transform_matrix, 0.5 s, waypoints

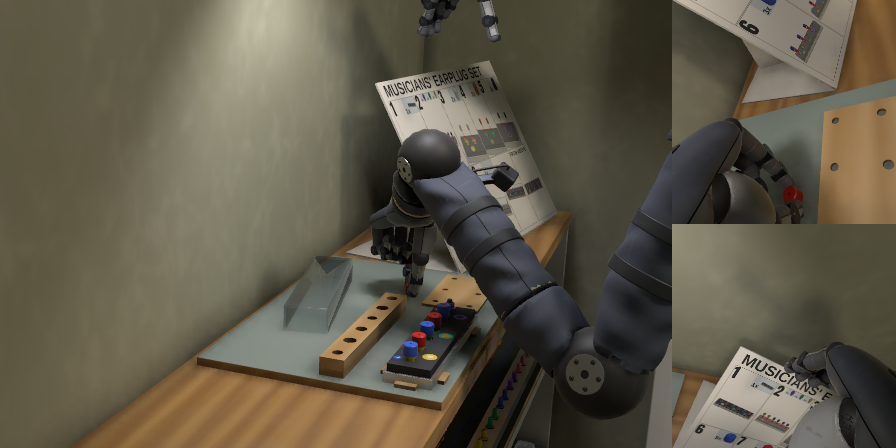R 551 46 344, 0 0 -100, 100 0 0, 96, tips 15 -12 123, 21 106 124, 4 106 125, -13 107 122, -28 104 102. L 487 209 26, 4 -3 -100, -79 62 -5, 3, tips 15 -33 124, 16 -59 126, 7 -44 68, -10 -40 60, -21 -40 55. Camera -274 1198 446, 65 -71 -27, -74 -68 3
right matrix: 0.000 1.000 0.000 0.551 1.000 0.000 0.000 0.046 0.000 0.000 -1.000 0.344; gripper: 0.096; thumb: 0.015 -0.012 0.123; index: 0.021 0.106 0.124; middle: 0.004 0.106 0.125; ring: -0.013 0.107 0.122; little: -0.028 0.104 0.102
left matrix: -0.617 -0.786 0.041 0.487 -0.787 0.616 -0.033 0.209 0.000 -0.053 -0.999 0.026; gripper: 0.003; thumb: 0.015 -0.033 0.124; index: 0.016 -0.059 0.126; middle: 0.007 -0.044 0.068; ring: -0.010 -0.040 0.060; little: -0.021 -0.040 0.055

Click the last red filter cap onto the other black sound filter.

right matrix: 0.000 1.000 0.000 0.550 1.000 0.000 0.000 0.047 0.000 0.000 -1.000 0.344
left matrix: -0.614 -0.789 0.042 0.480 -0.790 0.613 -0.033 0.212 0.000 -0.053 -0.999 0.052; gripper: 0.000; thumb: 0.016 -0.042 0.122; index: 0.017 -0.051 0.122; middle: 0.007 -0.045 0.064; ring: -0.010 -0.041 0.057; little: -0.021 -0.041 0.051
